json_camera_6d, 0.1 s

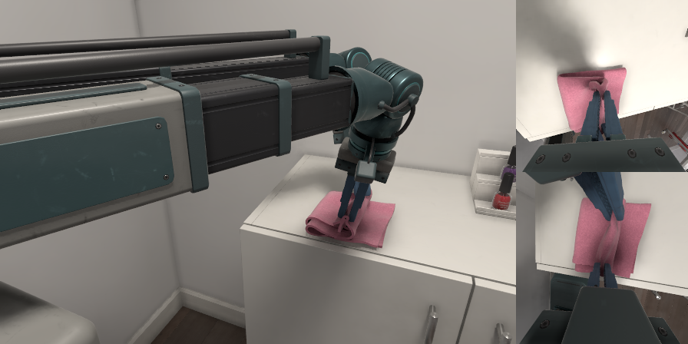R 160 72 616, -7 78 63, 90 31 -29, 7. L 208 35 693, 15 98 16, 89 -7 -46, 7. Camera 1175, -3 -91 -41
{"right": {"position": [0.160, 0.072, 0.616], "rotation": [0.421, -0.547, 0.724, 0.905, 0.311, -0.290], "gripper": 0.007}, "left": {"position": [0.208, 0.035, 0.693], "rotation": [0.436, -0.210, 0.875, 0.887, -0.066, -0.458], "gripper": 0.007}}

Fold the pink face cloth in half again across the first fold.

{"right": {"position": [0.160, 0.075, 0.617], "rotation": [0.421, -0.548, 0.723, 0.905, 0.312, -0.290], "gripper": 0.005}, "left": {"position": [0.208, 0.038, 0.695], "rotation": [0.437, -0.210, 0.875, 0.886, -0.069, -0.459], "gripper": 0.004}}
